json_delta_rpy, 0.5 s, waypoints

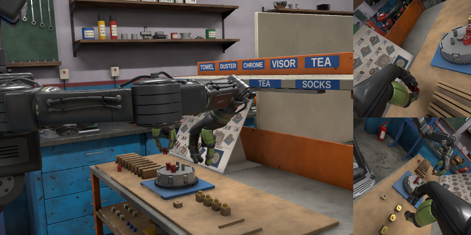R 509 -225 142, 1 3 -100, -15 99 3, 21, tips 15 29 124, 24 65 126, 6 65 126, -10 40 66, -21 39 60. L 582 150 98, 0 0 -100, -81 59 0, 9, tips 15 -34 124, 24 -59 126, 6 -59 126, -10 -42 59, -22 -41 53. Base. Camera -30 -1052 398, 48 87 -14, 87 -49 -5

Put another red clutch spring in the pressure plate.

{"right": {"position": {"x": 3.6, "y": -91.9, "z": -3.9}, "rotation": {"roll": -1.5, "pitch": 0.4, "yaw": 20.9}, "thumb": {"thumb_x": -0.1, "thumb_y": 0.1, "thumb_z": 0.0}, "index": {"index_x": 0.2, "index_y": 0.5, "index_z": 0.3}, "ring": {"ring_x": -0.1, "ring_y": 0.3, "ring_z": -0.5}, "little": {"little_x": 0.4, "little_y": 0.0, "little_z": 0.0}}, "left": {"position": {"x": -31.5, "y": -118.8, "z": 23.8}, "rotation": {"roll": 0.0, "pitch": 0.0, "yaw": 0.5}, "grip": 0.00, "thumb": {"thumb_x": 1.0, "thumb_y": -6.9, "thumb_z": -1.4}, "index": {"index_x": -0.7, "index_y": 3.8, "index_z": -1.1}, "middle": {"middle_x": 0.3, "middle_y": 3.5, "middle_z": -1.0}, "ring": {"ring_x": -0.2, "ring_y": -0.2, "ring_z": -0.4}, "little": {"little_x": 0.5, "little_y": 0.0, "little_z": 0.0}}}
